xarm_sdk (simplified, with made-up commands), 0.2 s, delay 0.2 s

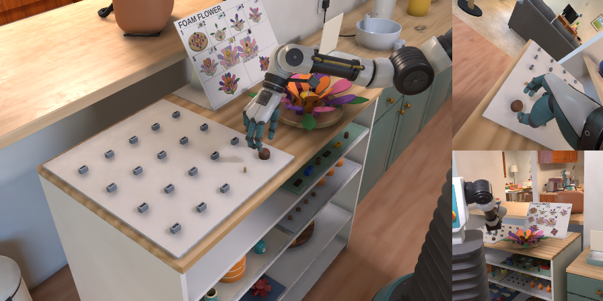R 624 -217 64, 0 0 -100, 70 72 0, 46, tips 15 16 124, 24 77 125, 6 77 125, -10 40 66, -21 39 60. Base. Camera 796 781 774, -6 -80 -59, -100 8 -2
arm.set_servo_cartesian([623.9, -216.6, 64.3, -180.0, -0.3, 135.7])
arm.set_gripper_position(407)
arm.move_thumb(15.0, 16.2, 124.2)
arm.move_index(23.6, 76.9, 125.3)
arm.move_middle(6.1, 77.4, 125.2)
arm.move_ring(-9.8, 40.3, 66.0)
arm.move_little(-21.2, 39.0, 59.8)
base.move(0.0, 0.0, 0.0)

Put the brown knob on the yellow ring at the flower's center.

arm.set_servo_cartesian([623.8, -217.2, 59.3, -180.1, -0.2, 135.5])
arm.set_gripper_position(410)
arm.move_thumb(15.2, 16.7, 124.3)
arm.move_index(23.6, 77.1, 125.3)
arm.move_middle(6.1, 77.6, 125.2)
arm.move_ring(-10.5, 40.2, 65.7)
arm.move_little(-20.9, 39.8, 59.5)
base.move(-0.2, -0.1, 0.0)
